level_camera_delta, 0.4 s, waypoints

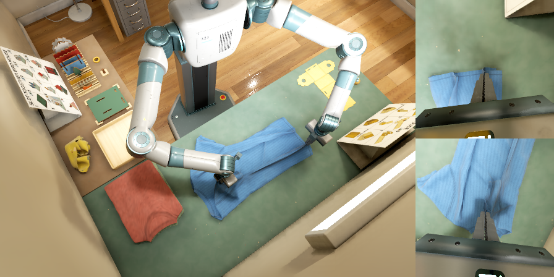R 80 1326 292, 0 100 0, 59 0 -81, 3. L 547 1395 508, 0 100 0, 59 0 -81, 2. Base. Camera 1452, 1 94 35, 100 -1 0

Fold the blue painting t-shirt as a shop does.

R482555525500500500497 L495516508500500500498 B500500500
